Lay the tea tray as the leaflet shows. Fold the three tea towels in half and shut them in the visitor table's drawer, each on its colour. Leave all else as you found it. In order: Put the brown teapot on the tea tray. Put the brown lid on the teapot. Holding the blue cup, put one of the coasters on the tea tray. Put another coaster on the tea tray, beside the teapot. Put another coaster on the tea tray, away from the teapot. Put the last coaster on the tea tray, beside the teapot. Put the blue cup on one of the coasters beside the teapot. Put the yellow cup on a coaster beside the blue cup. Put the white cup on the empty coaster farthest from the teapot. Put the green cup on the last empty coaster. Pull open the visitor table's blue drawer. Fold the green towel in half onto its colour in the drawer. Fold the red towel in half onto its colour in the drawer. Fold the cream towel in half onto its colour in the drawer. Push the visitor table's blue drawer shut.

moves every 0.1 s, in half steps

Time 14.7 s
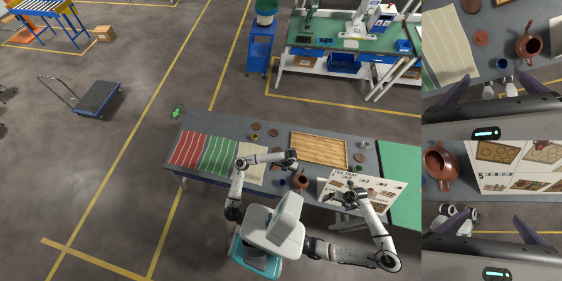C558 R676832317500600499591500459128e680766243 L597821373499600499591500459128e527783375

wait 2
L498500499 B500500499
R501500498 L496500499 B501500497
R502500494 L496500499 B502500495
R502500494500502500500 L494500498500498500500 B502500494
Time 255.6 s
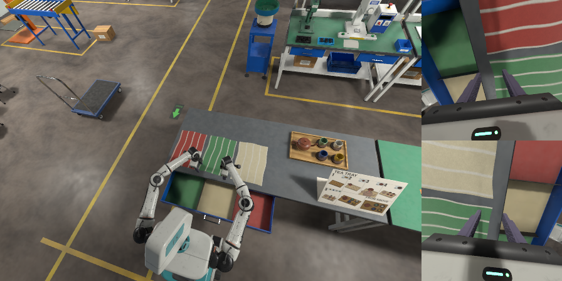C558 R499853383494600502468500405062e529783311 L448854400506600498532500595062e392777349

B515500500
B524500500
B523500500
B512500500
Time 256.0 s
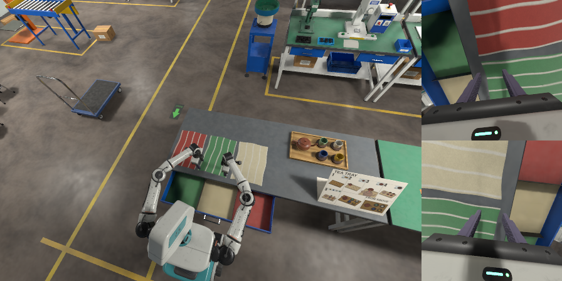C558 R502854391494600502468500405062e531783319 L451854408506600498532500595062e394777357

B503500500
hold
B501500500
B503500500
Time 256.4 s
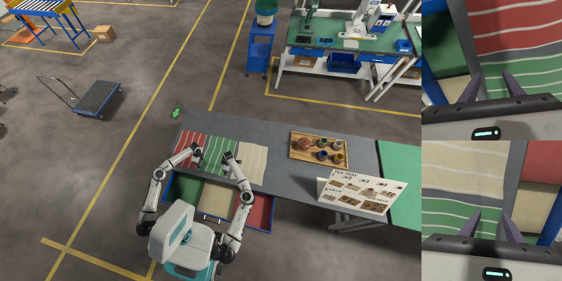C558 R502853392494600502468500405062e531783320 L451853409506600498532500595062e394777358

B505500500
B506500500
B507500500
B507500500
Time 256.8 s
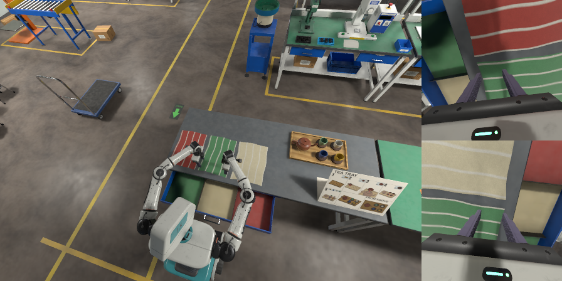C558 R502853394494600502468500405062e532783323 L451853411506600498532500595062e395777361

B508500500
B508500500
B509500500
B509500500
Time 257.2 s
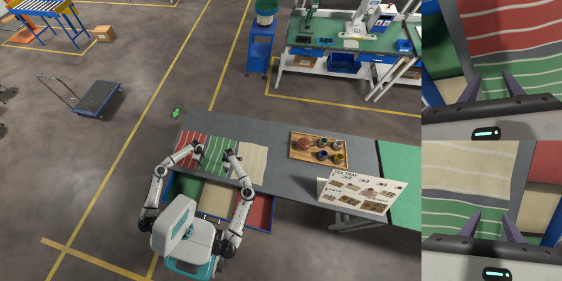C558 R503853398494600502468500405062e533783326 L452853415506600498532500595062e396777364

B510500500
B510500500
B511500500
B511500500
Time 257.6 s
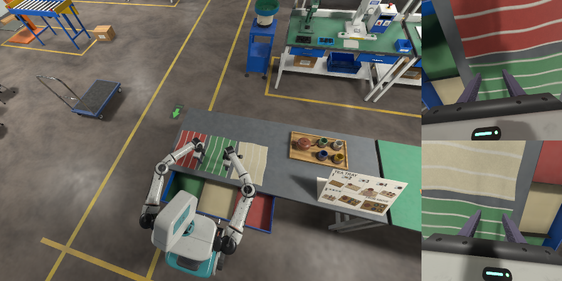C558 R505853402494600502468500405062e534783331 L454853419506600498532500595062e397777368

B510500500
B510500500
L500500500 B510500500
B510500500
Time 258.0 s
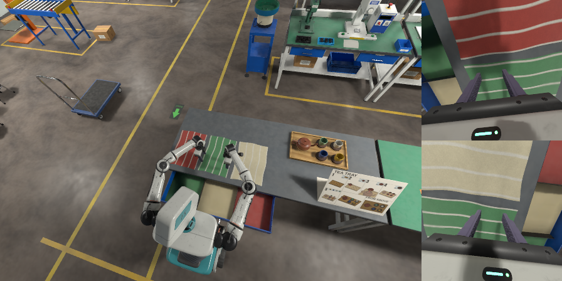C558 R506853406494600502468500405062e535783335 L455853424506600498532500595062e398777373

B509500500
B509500500
B508500500
B508500500
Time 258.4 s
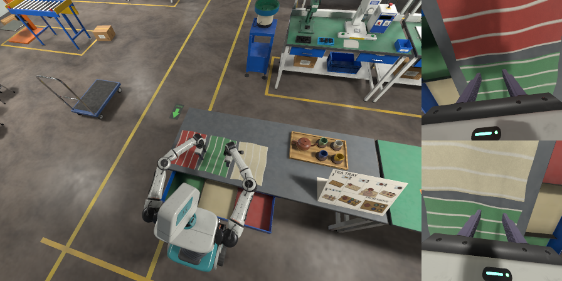C558 R507853410494600502468500405062e536783339 L456854428506600498532500595062e399777377

B507500500
B506500500
B505500500
B505500500
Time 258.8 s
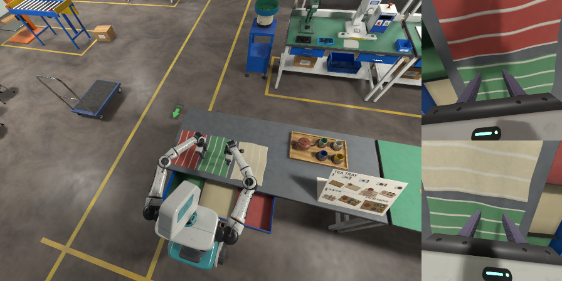C558 R508853413494600502468500405062e537783342 L457854430506600498532500595062e400777379

B504500500
hold
B501500500
hold
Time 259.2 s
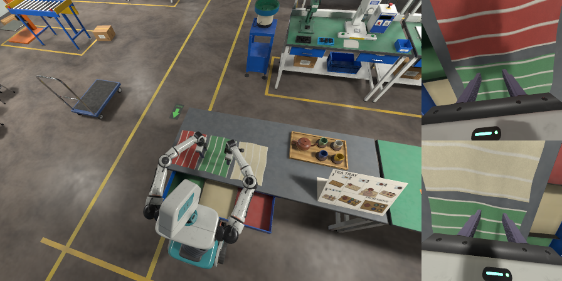C558 R508853414494600502468500405062e537783343 L457853431506600498532500595062e401777381

R500500500
B501500500
B502500500
B502500500
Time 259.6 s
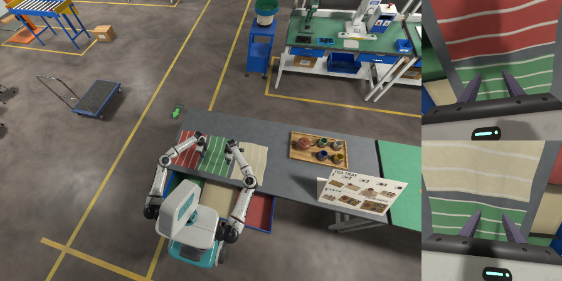C558 R508853414494600502468500405062e538783343 L457853432506600498532500595062e401777381

B503500499
B503500499
B504500500
B504500501
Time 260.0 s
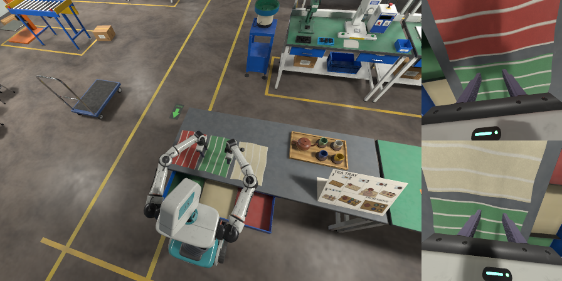C558 R509853416494600502468500405062e538783344 L458854433506600498532500595062e401777382

B504500500
B505500500
B505500500
B505500500
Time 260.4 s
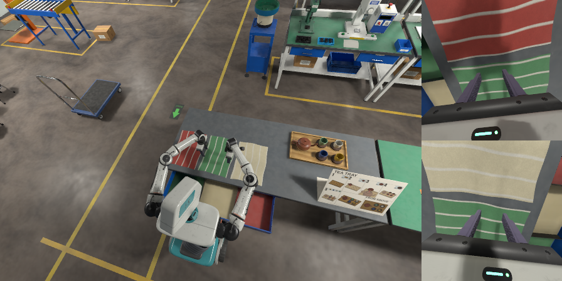C558 R509853418494600502468500405062e539783346 L458854435506600498532500595062e402777384

B505500500
B505500500
B505500500
B505500500
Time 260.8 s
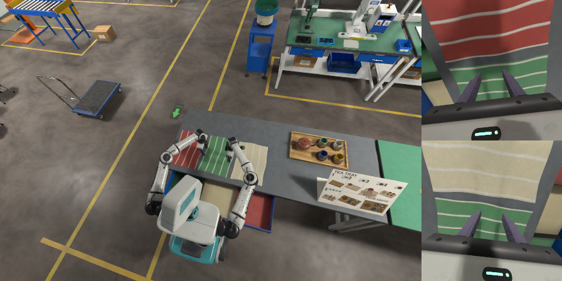C558 R510853420494600502468500405062e539783348 L459854437506600498532500595062e402777386

B505500500
B505500500
B504500500
B504500500
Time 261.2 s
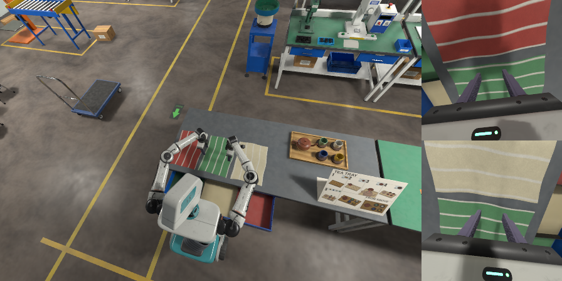C558 R510853422494600502468500405062e540783350 L459854439506600498532500595062e403777388

B503500500
B503500500
hold
B502500500
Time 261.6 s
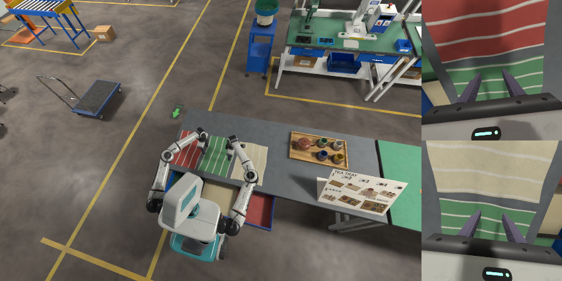C558 R511853423494600502468500405062e540783352 L460854440506600498532500595062e403777390

hold
hold
hold
hold
R501506503 L501504503
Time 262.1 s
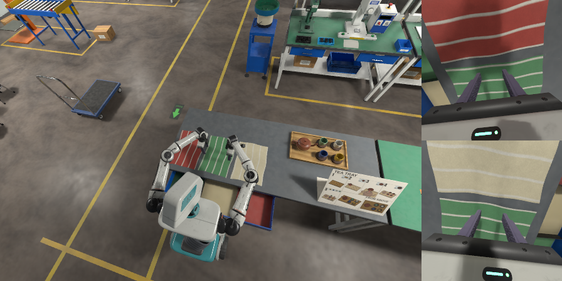C558 R511853423494600502468500405062e540783352 L460854441506600498532500595062e403777390

R500512504 L500510504
R501520507 L501520507
R504526512500498500500 L501526509500498500500
R504528510 L503530510
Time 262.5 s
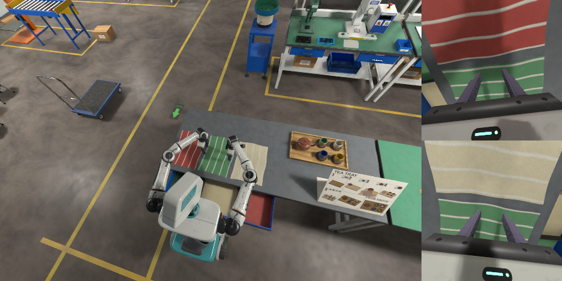C558 R511858425494600502469500405062e538786353 L460857442506600498531500595062e405780390

R501528507 L503532508
R500528506 L503530503
R500526504 L500528500
R500524500 L500522500
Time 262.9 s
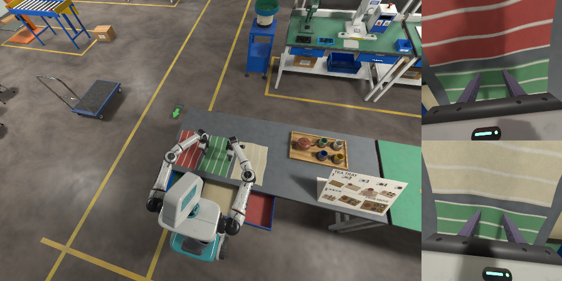C558 R511864426494600502469500405062e537789354 L461864443506600498531500595062e407784390

R499520497 L500518500
R501514498 L500512500
R503510499 L500508500
hold
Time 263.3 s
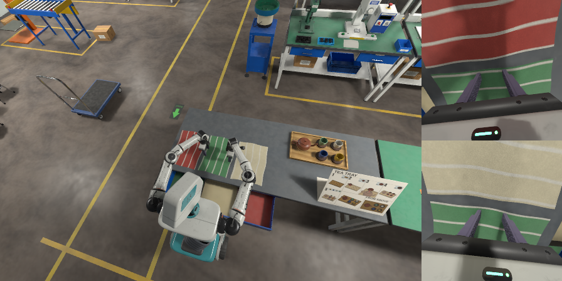C558 R512867426494600502469500405062e537791354 L461867443506600498531500595062e407786391

hold
L500500500
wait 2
R500502500 L500502500
R499506502 L500506500
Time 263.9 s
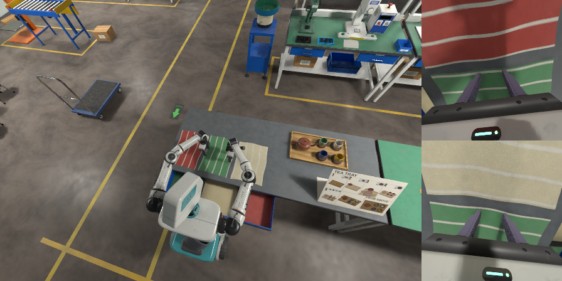C558 R512868426494600502469500405062e537791354 L461868443506600498531500595062e407786391

R499508502 L500508500
R500508500 L500508500
R498510499 L500510500
hold
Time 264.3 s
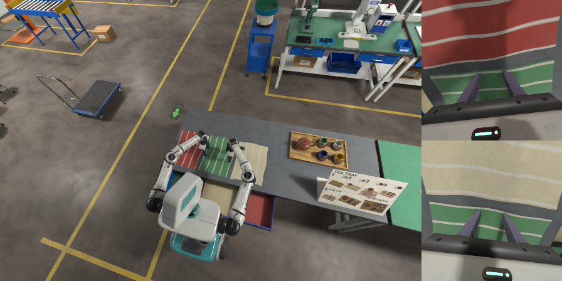C558 R512868426494600502469500405062e537791354 L461868443506600498531500595062e407787391

L500510500500500500500
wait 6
R500510500500500500492 L500510500500500500492
hold
hold
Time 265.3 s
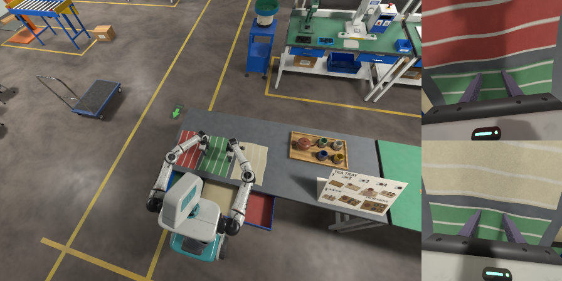C558 R512868426495600502469500405062e537791354 L460868443506600498531500595055e407787391

hold
R499508502
hold
R499510502500500500495 L502510501500500500495
hold
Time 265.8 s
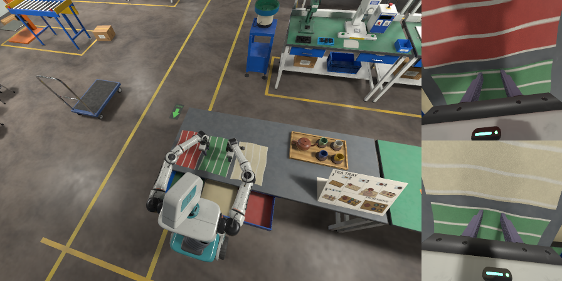C558 R511868426495600502469500405051e537792354 L461868443505600498531500595051e407787391

R500510500500500500493 L502510501501500498493
hold
R499510502500498500494 L501510503500500500494
hold
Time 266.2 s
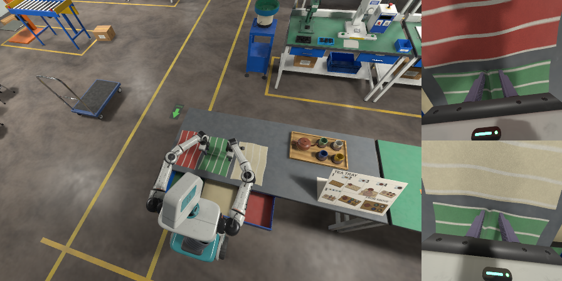C558 R511868426495600502469500405040e537791354 L461868443506600498531500595040e407786391

R501510503499500502494 L501510503500500500494
hold
R500510500500500500494 L499510502501500498493
hold
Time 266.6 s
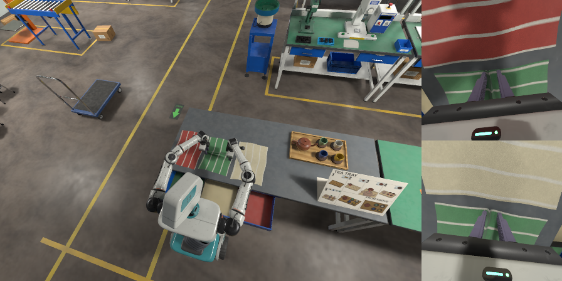C558 R511868426494600502469500405030e537792354 L461868443506600498531500595029e407786391

R500510500500500500494 L499510502500500500494
hold
R501510503500500500493 L501510503500502500494
hold
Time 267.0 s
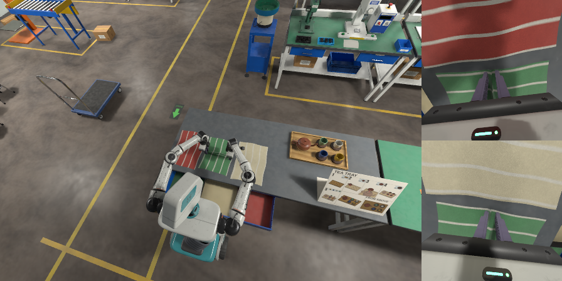C558 R511868426495600502469500405019e537792354 L461868443506600498531500595020e407786391

R502510501500500500494 L501510503500500500493
hold
R500510500498500499494 L499510502500500500494
hold
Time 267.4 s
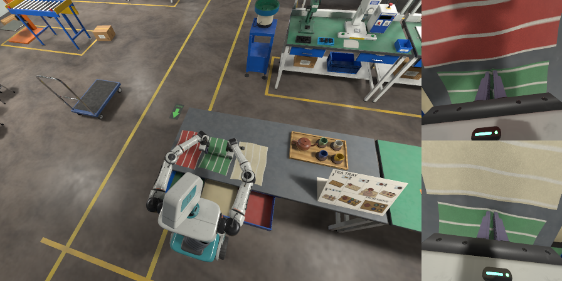C558 R511868426495600502469501405010e536791354 L461868442505600498531500595009e407786391

R501510498499500502497 L499510504501500498497
hold
hold
R499512497
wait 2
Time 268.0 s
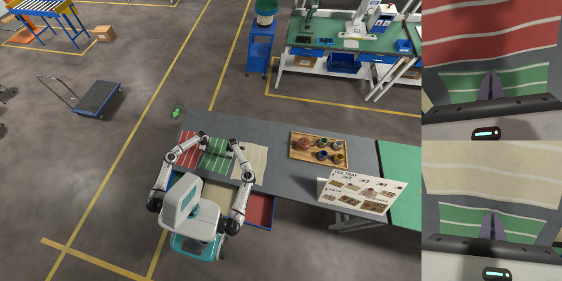C558 R511868427494600503469501405006e537792354 L461868442506600498531500595005e406786391

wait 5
R499510497
hold
hold
L500508506
R499512497
L499510504
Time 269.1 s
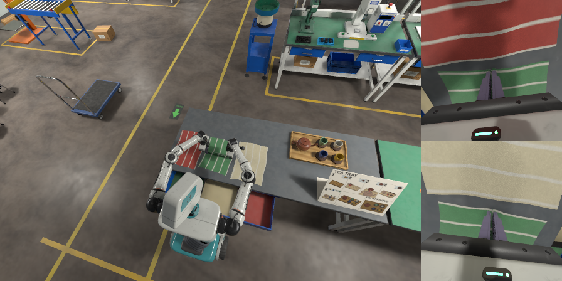C558 R511868427494600503469501405006e537792354 L461868443506600498531500595005e407786391

hold
hold
R499510497
hold
hold
R499512497 L499508504
hold
L499510504
R500510496
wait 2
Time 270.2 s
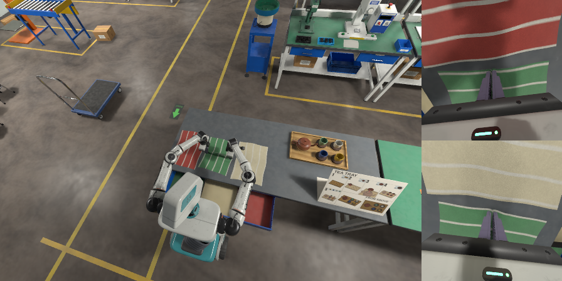C558 R511868427494600503469501405006e537791354 L461868443506600498531500595005e406786391

R501512498
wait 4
R501510498
hold
hold
R501512498498500499500
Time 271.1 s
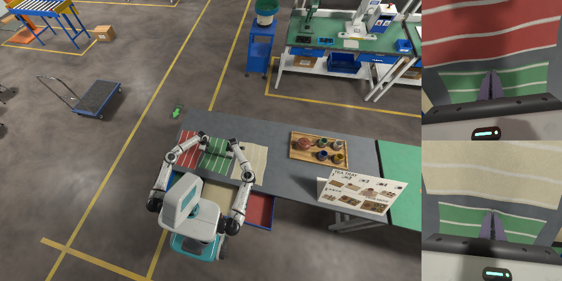C558 R511868427494600503469501405006e537792354 L461868443506600498531500595005e406786391

hold
hold
hold
R501510498
hold
hold
hold
R499512497
hold
hold
R501510498
hold
hold
R499512497
L499508504
hold
L499510504
R501510498
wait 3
R499508497 L499508504
R499506497 L499506504
R499500497 L497500501499502502500
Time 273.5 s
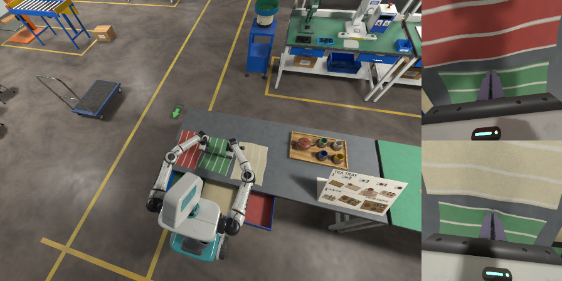C558 R511868427495600503469501405006e537792354 L461868443506600498531500595005e406786391

R500492496497498501500 L497490501
R501480496497498501495 L499482502502500501495
R501472498 L500474500
R498472499 L498472499
